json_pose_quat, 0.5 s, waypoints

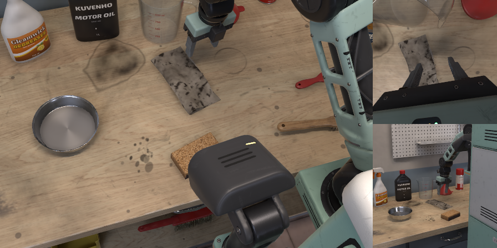R 708 34 73, 9 6 -99, 22 -97 -4, 64. Camera 33 357 952, 46 -21 -86, -30 -95 7
{"arm": {"position": [0.708, 0.034, 0.073], "rotation": [0.023, -0.992, -0.111, -0.049], "gripper": 0.064}}

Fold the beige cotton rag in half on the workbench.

{"arm": {"position": [0.623, 0.006, 0.170], "rotation": [-0.002, -0.994, -0.111, 0.000], "gripper": 0.078}}
